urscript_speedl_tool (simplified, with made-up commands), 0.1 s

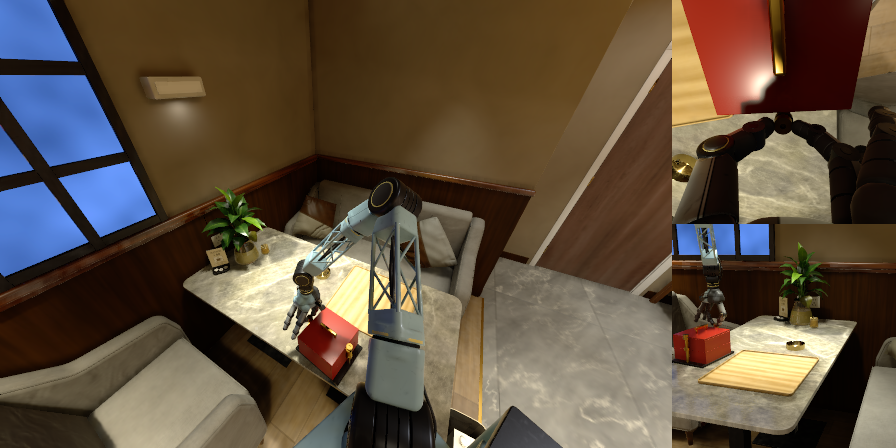R -124 927 641, 0 100 0, -69 0 -73, 21, tips 0 -25 176, 30 113 166, 0 20 177, -30 113 167. Base. Camera 1090, 0 55 84, 100 0 0

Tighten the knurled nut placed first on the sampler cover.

speedl(in_tool([-0.010, -0.005, -0.001, -0.06, -0.05, 1.49]), a=5)
rq_move(245)
set_thumb([0.000, 0.000, 0.000])
set_index([0.000, -0.025, 0.019])
set_middle([0.000, 0.000, 0.000])
set_ring([0.000, -0.021, 0.015])
set_base([0.000, 0.000, 0.00])
